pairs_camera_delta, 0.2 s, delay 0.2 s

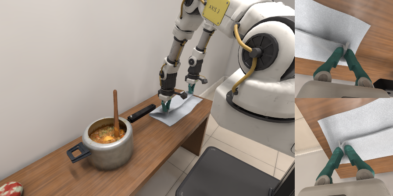R 276 -43 946, 1 87 49, -67 37 -64, 3. L 97 55 776, 1 87 49, -67 37 -65, 3. Camera 488, -1 -87 -49

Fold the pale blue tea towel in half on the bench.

R: position x=+4 y=+3 z=-2 rotation rx=+0.0 ry=+0.1 rz=-0.1 grip=+1 | L: position x=+3 y=+3 z=-1 rotation rx=+0.0 ry=+0.1 rz=-0.1 grip=-3
